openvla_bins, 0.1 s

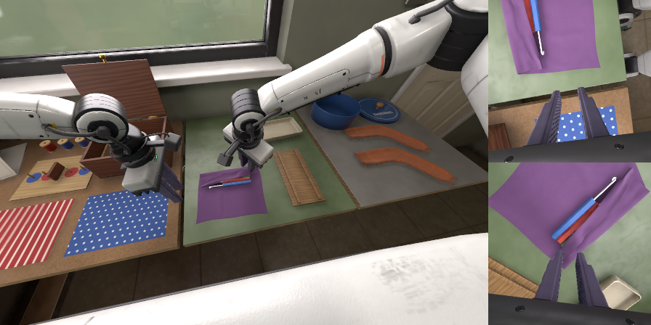R 12 10 539, 2 41 91, -73 -61 29, 21. L -189 86 461, 13 60 79, 16 78 -61, 28. Base. Head -10 52. Camera 495, 0 -62 -79

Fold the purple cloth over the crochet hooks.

130 128 129 123 133 141 42 132 124 133 128 128 128 56 128 128 128 128 128
